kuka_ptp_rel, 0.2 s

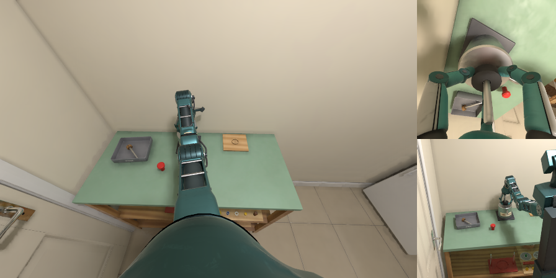R joints -5 58 56 -3 -80 -164, 689 68 143, -9 12 -99, -98 16 10, 50, tips 0 -33 151, 28 16 151, -29 17 152. Torso joints 661. Base. Camera 108 -7 714, 66 -6 -75, -9 -100 0

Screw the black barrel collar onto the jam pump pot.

PTP_REL {A1 -2.03, A2 0.06, A3 -0.02, A4 -12.52, A5 -4.37, A6 20.89}
GRIP(34.7)
SET_thumb({thumb_x 0.0, thumb_y -1.4, thumb_z 0.9})
SET_index({index_x 1.4, index_y 1.0, index_z 1.4})
SET_middle({middle_x -1.5, middle_y 1.0, middle_z 2.0})
